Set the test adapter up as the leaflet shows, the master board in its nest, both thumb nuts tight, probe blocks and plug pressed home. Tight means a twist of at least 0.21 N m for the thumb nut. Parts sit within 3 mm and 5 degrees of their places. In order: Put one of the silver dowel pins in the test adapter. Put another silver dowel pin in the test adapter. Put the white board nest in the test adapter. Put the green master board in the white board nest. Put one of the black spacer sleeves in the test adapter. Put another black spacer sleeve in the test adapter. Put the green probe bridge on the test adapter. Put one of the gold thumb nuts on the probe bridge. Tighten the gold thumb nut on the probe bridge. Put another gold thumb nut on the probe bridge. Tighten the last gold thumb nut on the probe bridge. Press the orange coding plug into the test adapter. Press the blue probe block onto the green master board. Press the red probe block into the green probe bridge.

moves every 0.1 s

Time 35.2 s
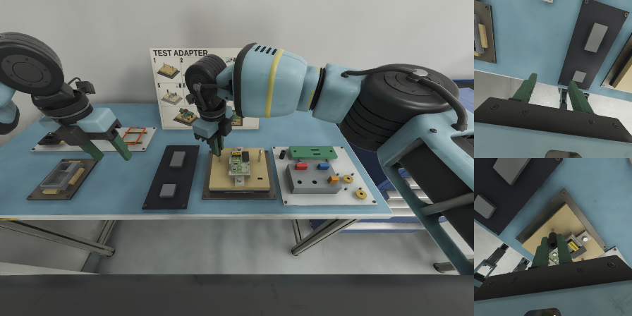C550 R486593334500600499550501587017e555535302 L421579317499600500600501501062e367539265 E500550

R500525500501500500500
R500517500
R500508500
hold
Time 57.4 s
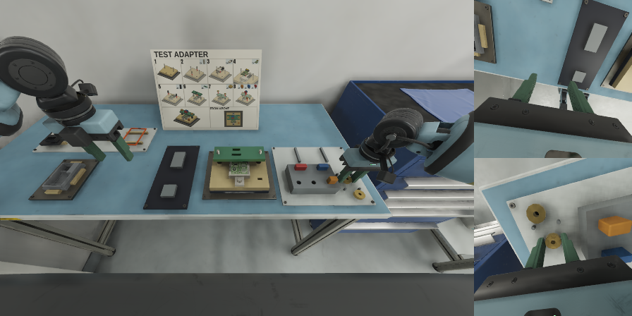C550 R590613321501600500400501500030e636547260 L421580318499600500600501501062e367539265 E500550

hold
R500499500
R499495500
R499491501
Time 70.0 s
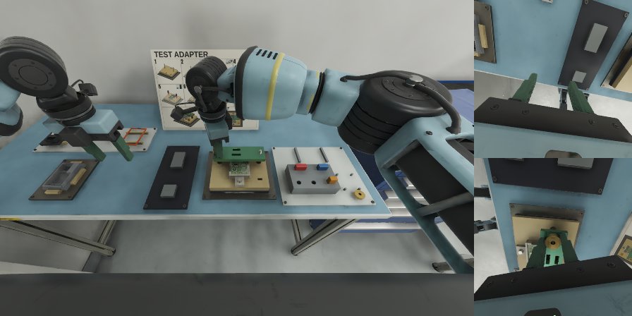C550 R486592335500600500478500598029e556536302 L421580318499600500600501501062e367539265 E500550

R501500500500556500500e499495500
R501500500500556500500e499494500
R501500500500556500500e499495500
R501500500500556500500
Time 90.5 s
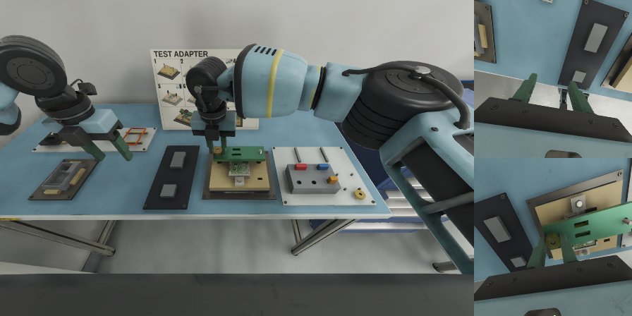C550 R485592334500600500600500495027e555533302 L421580318499600500600501501062e367538265 E500550

R500500500500501500515
R500500500500501500512
hold
hold
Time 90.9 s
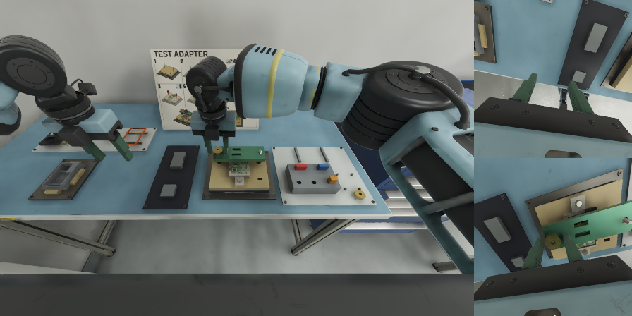C550 R485592334500600500600500494039e555533302 L421580318499600500600501501062e367538265 E500550

R500499500
R501490500e500491499
R505482499500499500500
R519486496500491500500
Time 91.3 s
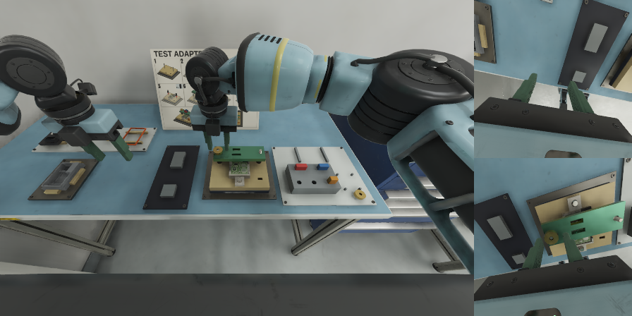C550 R487587334500600500600500497039e556530302 L422580318500600500600500501062e367538265 E500550

R534495492500482500500
R548500489500476500500
R556502487500472500500
R559504486500470500500
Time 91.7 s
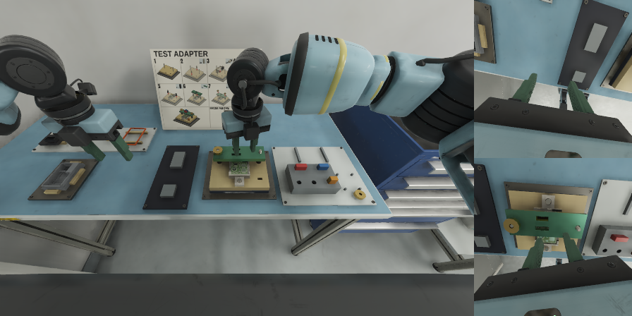C550 R509587329500600501594500534039e577529301 L421580318500600500600500501062e367538265 E500550

R558505485499470499500
R558504484499471499500
R559502484499471500500e554502476
R559502485499470500500e554502471
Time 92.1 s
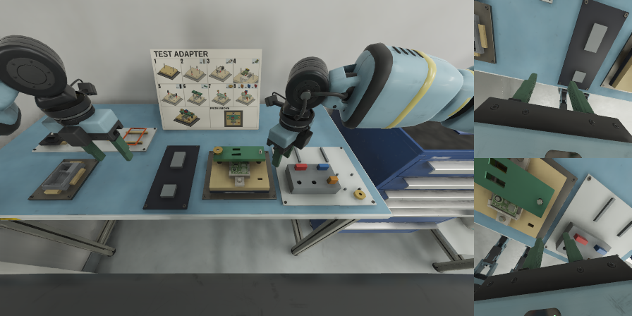C550 R535589322500600500570500572039e602531292 L421580318500600500600500501062e367538265 E500550

R559503485500470500500e549505468
R560505485500470499500
R560504486500470499500
R559507485499471499500
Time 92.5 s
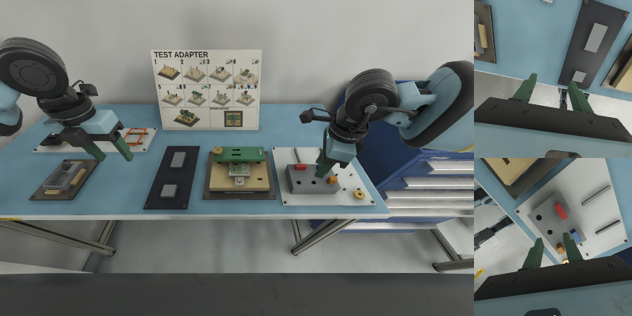C550 R561591316500600501531499595039e624535276 L421581318499600500600501501062e367538265 E500550

R559504485499470500500
R558504485499470500500
R555505485500471499500
R545509488500475499500
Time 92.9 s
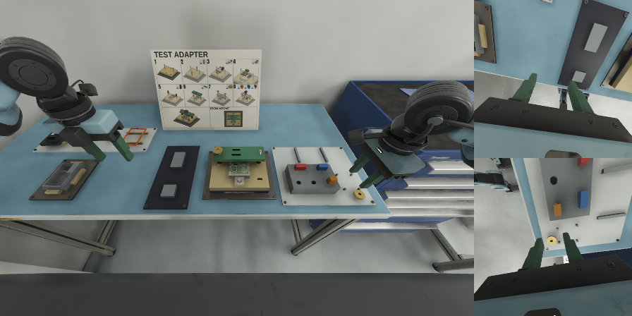C550 R586594309500600500487500599039e638539256 L421580318500600500600500501062e367538265 E500550

R533514492499481500500
R519521496499490500500
R510526499
R504527500
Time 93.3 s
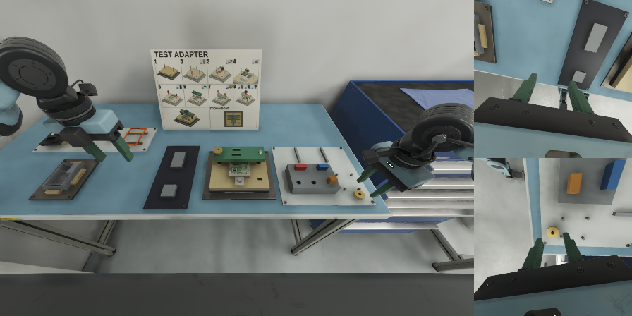C550 R594603308500600499475501597039e641543248 L421580318499600500600501501062e367538265 E500550

R501523499
R500513499
Re500497501
hold
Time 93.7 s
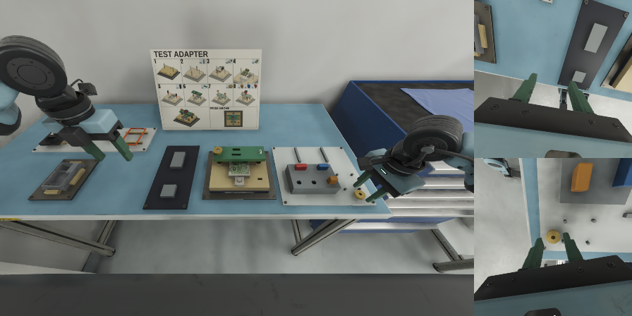C550 R594607307500600499475501597039e641543248 L421580317499600500600501501062e367538265 E500550

hold
hold
R500505501
R501510501501500500500
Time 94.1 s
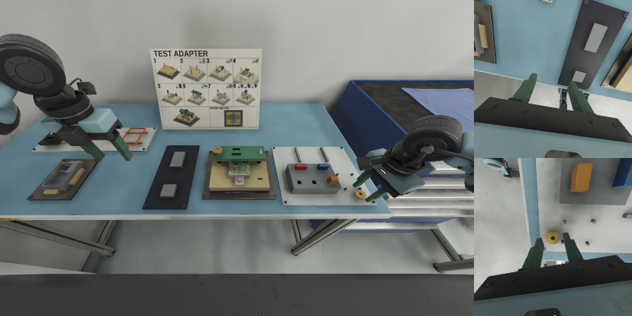C550 R594609307500600500475500597039e641542248 L421579317499600500600501501062e367538265 E500550

R501512501
R501510500
R500505500
hold
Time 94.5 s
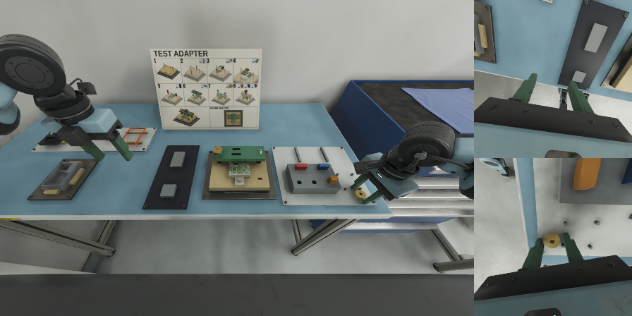C550 R594612307500600500475500597039e641544248 L421580317499600500600501501062e367538265 E500550

hold
R500500499500500500461
hold
hold
hold
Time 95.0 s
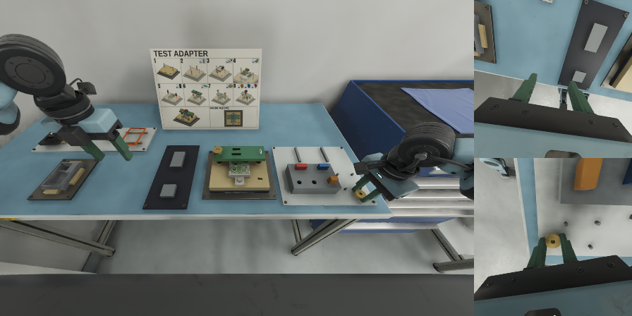C550 R594612307500600500475500597027e641544248 L421580317499600500600501501062e367538265 E500550

hold
R500495500
R500491500
R500493500
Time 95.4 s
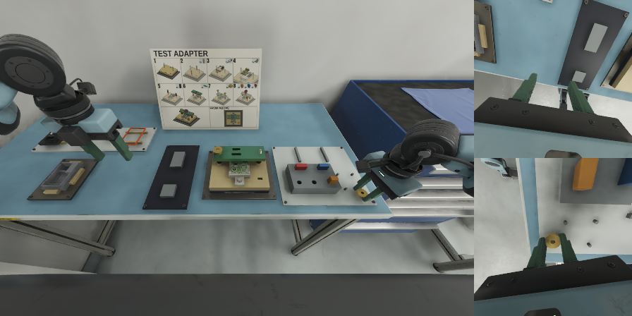C550 R594610307500600500475500597027e642543247 L421580317499600500600501501062e367538265 E500550

hold
R500499501
hold
hold
hold
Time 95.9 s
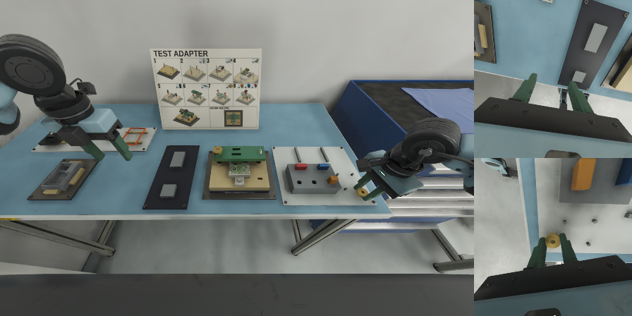C550 R594609307500600500475500597027e641543247 L421580317499600500600501501062e367538265 E500550

R500487499
R499474500500499500500
R492466502500497500500
R482465506499493500500
